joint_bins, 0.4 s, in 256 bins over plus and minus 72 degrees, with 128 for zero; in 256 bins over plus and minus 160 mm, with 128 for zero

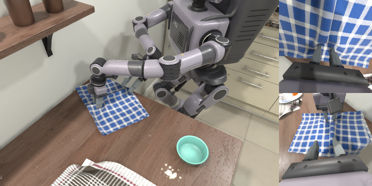R joints 80 -17 -92 77 -151 70 75, 470 220 816, 71 37 -60, 48 -88 3, 46. L joints 93 25 -103 52 -88 76 -136, 628 263 776, 16 6 -98, -29 96 1, 29. Torso joints 220. Camera 588 935 1486, -17 -69 -70, -97 22 2

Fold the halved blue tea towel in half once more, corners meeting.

126 128 128 117 128 122 126 126 128 128 128 128 128 128 128 79 128
